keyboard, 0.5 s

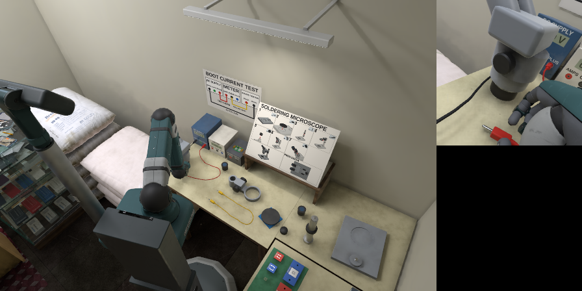R -337 1322 1050, -29 95 13, 40 0 92, 12, tips 17 28 106, 17 66 108, 6 43 75. Base. Camera 2156, -7 72 69, 100 9 0

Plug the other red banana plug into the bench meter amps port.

> a1 f10 w1 k1 q1 l1
